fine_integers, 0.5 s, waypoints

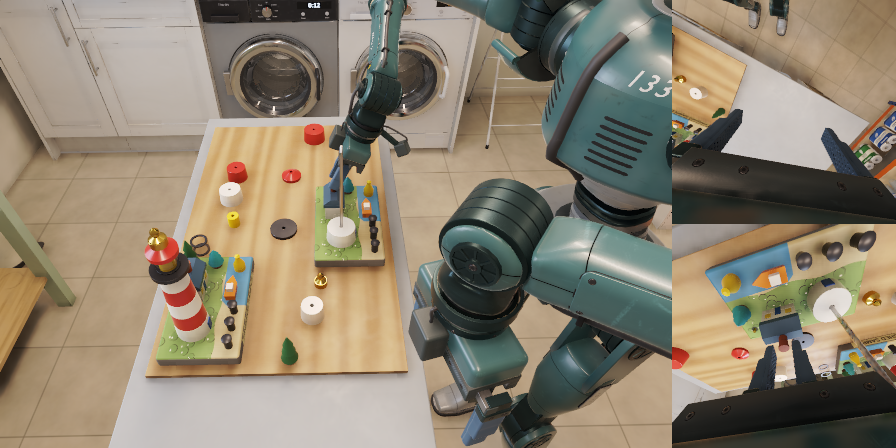R 396 -277 977, 36 -12 -92, 30 96 -1, 23. L 420 240 1149, 0 0 -100, 0 100 0, 110. Base. Camera 582 422 1595, -18 -67 -72, -96 27 -1
39559,-27699,97749,4092,27251,-921,2260,42040,24021,114870,-22,31411,1,11000,0,0,0

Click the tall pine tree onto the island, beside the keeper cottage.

43740,-26915,107251,2043,27929,-507,4033,42025,24021,114879,-22,31408,1,11000,-9,-12,0
